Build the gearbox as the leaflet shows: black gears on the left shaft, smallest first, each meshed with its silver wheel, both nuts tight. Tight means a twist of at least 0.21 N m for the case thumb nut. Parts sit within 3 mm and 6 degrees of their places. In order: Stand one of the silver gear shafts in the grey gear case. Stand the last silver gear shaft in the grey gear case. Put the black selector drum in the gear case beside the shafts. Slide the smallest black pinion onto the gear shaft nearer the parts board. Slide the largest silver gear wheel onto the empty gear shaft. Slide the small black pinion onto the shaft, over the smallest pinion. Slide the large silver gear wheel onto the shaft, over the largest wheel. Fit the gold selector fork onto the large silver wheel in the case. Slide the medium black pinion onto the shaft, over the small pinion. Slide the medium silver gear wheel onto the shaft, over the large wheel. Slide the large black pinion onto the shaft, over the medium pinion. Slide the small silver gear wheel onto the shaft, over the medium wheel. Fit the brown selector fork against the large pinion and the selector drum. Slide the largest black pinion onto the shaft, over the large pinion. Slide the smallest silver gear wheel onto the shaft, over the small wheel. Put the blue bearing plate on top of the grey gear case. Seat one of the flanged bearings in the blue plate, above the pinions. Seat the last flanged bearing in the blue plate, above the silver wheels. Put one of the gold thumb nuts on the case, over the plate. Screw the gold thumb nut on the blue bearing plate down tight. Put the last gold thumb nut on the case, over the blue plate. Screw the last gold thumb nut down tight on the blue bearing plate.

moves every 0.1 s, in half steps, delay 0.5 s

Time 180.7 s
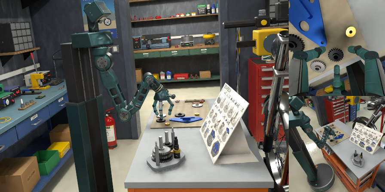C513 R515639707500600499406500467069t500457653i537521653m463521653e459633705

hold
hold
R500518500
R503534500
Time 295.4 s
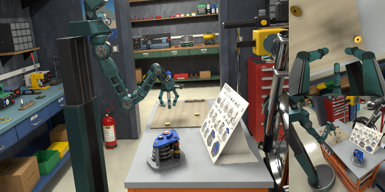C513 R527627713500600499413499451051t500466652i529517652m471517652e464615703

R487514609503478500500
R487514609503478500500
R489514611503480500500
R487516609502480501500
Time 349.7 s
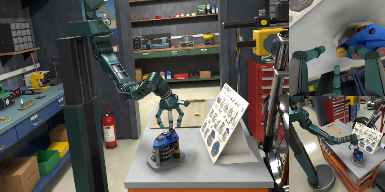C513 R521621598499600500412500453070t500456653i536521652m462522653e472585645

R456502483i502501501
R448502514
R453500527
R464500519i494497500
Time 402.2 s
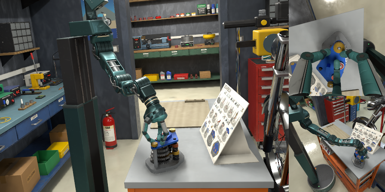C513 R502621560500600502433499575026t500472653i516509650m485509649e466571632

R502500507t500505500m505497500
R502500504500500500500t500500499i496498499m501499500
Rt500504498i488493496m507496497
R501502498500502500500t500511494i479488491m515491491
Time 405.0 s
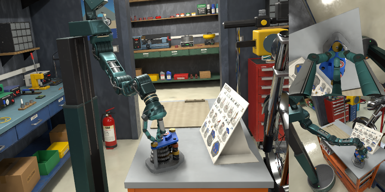C513 R501617558500600501443500582016t500483652i514508652m487508652e466573633

hold
hold
R500500500
hold
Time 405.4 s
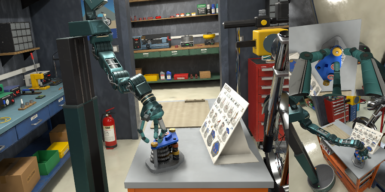C513 R498617554500600500427500568042t500471652i526515652m475514652e464566629

hold
hold
hold
hold
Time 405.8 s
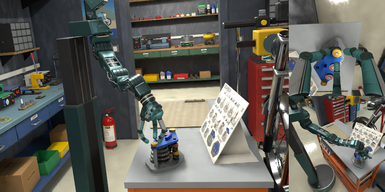C513 R498616554500600500424500565042t500471652i526515652m475515652e463563628

R497500500
hold
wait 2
R502506501500492500500
R504514501500484500500
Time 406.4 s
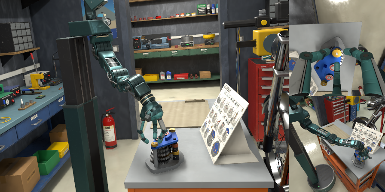C513 R498616554500600500424500565042t500471652i526515652m475515652e463563627

R502520501500484500500
R499520502500490500500t500502500i498499500m502499500
R500514500t500508500i493496500m507496500
Rt500511500i490494500m510494500
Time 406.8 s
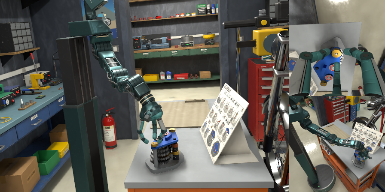C513 R498617554500600500424500565042t500471652i526515652m475515652e463563627

R500500500t500511500i490494500m510495500
R500500500t500504498i494497497m506496497
Rt500512493i484491490m515491490
Rt500520488i475485482m525486482
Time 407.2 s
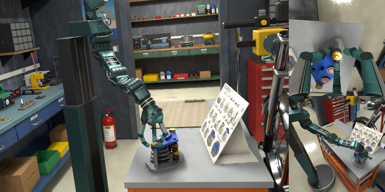C513 R498621554500600500418500557040t500472652i525514652m476514652e463561627

Rt500519490i477486485m522487485
R500498500500502500500t500514493i483490490m517490490
R500498500500510500500
R500498500500522500500
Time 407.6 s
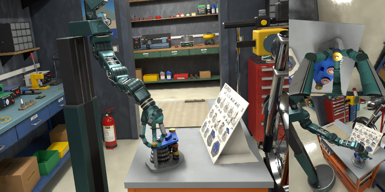C513 R498621554500600500418500557025t500479653i519511653m482510652e463560626

R500498500500528500500t500515493i481489489
R500500500500532500500t500518491i478487486m520488487
R500500500500532500500t500520489i476486484m523486485
R500498500500532500500t500521489i475485483m524486484
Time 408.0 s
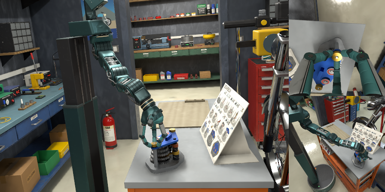C513 R498621554500600500419500558023t500479651i518510651m483510651e463560626

R500498500500528500500i475485483
R500498500499522502500
R500498500499514502500
hold
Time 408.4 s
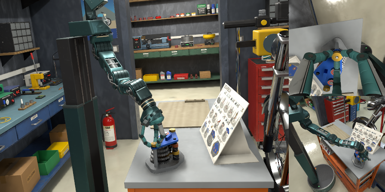C513 R498621554500600501433500574023t500480651i518510651m483510651e464565628

hold
hold
hold
hold
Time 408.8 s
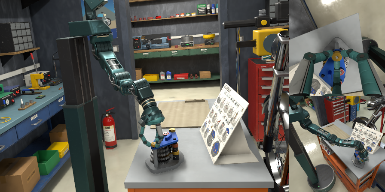C513 R498621554500600500447500585023t500480651i518510651m483510651e465568630

R500496500
hold
Ri475484483
Ri475484483
Ri475484483
Rt500511495i487492493m513492493
R500494500t500499500i499500500m501500500
Ri501500500m499500500
Rt500499500i501501500m499501500
R500498500500494500500t500498499i501501499m499501499
R499500502500480500500
R499500502500466500500t500499500
R499502502500456500500
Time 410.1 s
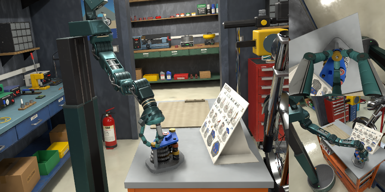C513 R498621554500600500448500585025t500479652i519511652m483510652e465568630

R500500500501454498500
R500500500501460498500
R500500500500474500500t500503501i498499501m502499501
R499502502500488500500t500508501i493496501m505497501
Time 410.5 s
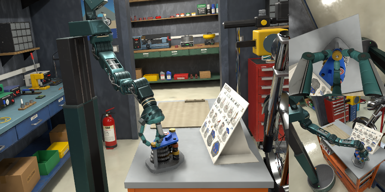C513 R498620554500600500442500582030t500476651i520512651m480511651e465567630

Rt500501500i498499500m502499500
Rt500508495i488493493m512493493
Rt500517490i478487485m522487485
R500502500t500521489i474485483m525485483
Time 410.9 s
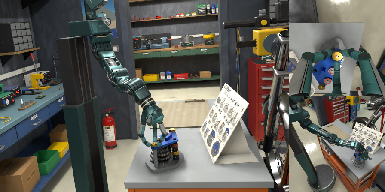C513 R498621554500600500420500560030t500476651i521512651m480511651e463562627

R500500500500506500500m524486484
R500500500500518500500
R500500500500528500500
R500500500500532500500i476486484
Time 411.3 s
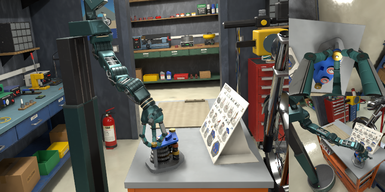C513 R498621554500600500417500555025t500479652i519511652m482510652e462560626

R500500500500534500500
R500500500500534500500
R500500500500532500500
R500500500500528500500
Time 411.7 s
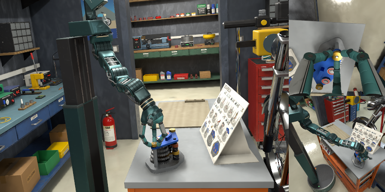C513 R498621554500600500420500560023t500480651i518510651m483510651e463562627

R500500500499520502500
hold
hold
R500500500
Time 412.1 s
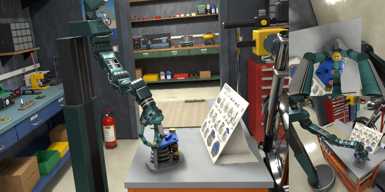C513 R498621554500600500436500577023t500479651i517510650m483510651e464567629

hold
hold
R500502500
hold
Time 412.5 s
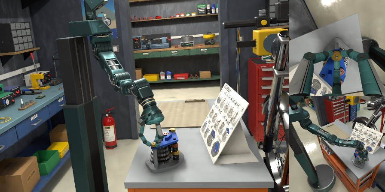C513 R498621554500600500447500585023t500480651i517510650m483510651e465568630

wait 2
R499500502t500510496i488492494m513492494
R499498502t500499500i499500500m501500500
R500498500i501500500m499500500
R500498500502500501500t500499500i501501500m499501500
R500498500500490500500
R500500500500476500500
R500500500500462500500t500500499
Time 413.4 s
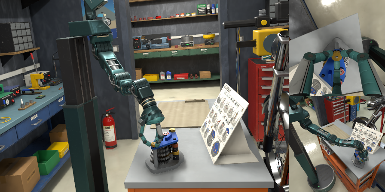C513 R498621554500600500447500585024t500479651i518510651m483510651e465569631

R500498500501454498500m500500499
R500500500501458498500
R500500500500468500500t500497501i502501501m500500501
R500500500500482500500m501499502
